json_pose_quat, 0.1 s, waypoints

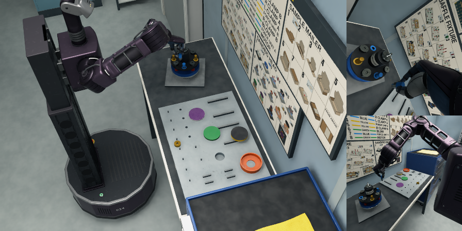R 473 3 221, 8 -33 -94, 97 23 0, 4, tips 14 28 105, 14 50 105, 5 38 53, -9 36 47, -18 35 43. Base. Camera 131 -1399 1577, 12 61 -78, 96 -28 -7
{"arm": {"position": [0.473, 0.003, 0.221], "rotation": [0.137, 0.610, 0.774, -0.105], "gripper": 0.004, "thumb": [0.014, 0.028, 0.105], "index": [0.014, 0.050, 0.105], "middle": [0.005, 0.038, 0.053], "ring": [-0.009, 0.036, 0.047], "little": [-0.018, 0.035, 0.043]}, "base": [0.000, 0.000, 0.000]}

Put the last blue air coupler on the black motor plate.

{"arm": {"position": [0.483, 0.026, 0.237], "rotation": [0.136, 0.601, 0.781, -0.105], "gripper": 0.000, "thumb": [0.015, 0.037, 0.102], "index": [0.015, 0.041, 0.102], "ring": [-0.009, 0.036, 0.046]}, "base": [0.000, 0.000, 0.001]}
